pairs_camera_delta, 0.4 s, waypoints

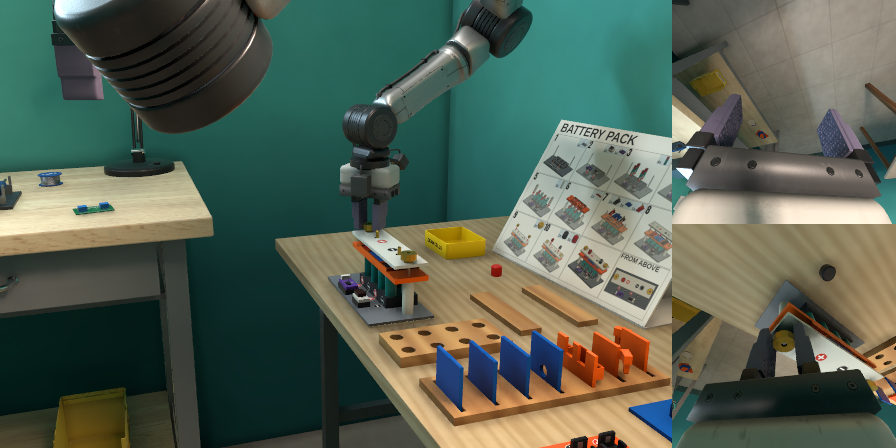R 61 -4 1244, 1 96 27, 89 11 -44, 25. L -228 -143 702, 1 96 27, -23 26 -94, 94. Base. Camera 439, -1 -96 -26

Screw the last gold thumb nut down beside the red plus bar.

R: position x=-2 y=+1 z=-2 rotation rx=+0.6 ry=+48.9 rz=+13.7 grip=-25 | L: position x=+0 y=+0 z=+0 rotation rx=-0.1 ry=+0.0 rz=+0.0
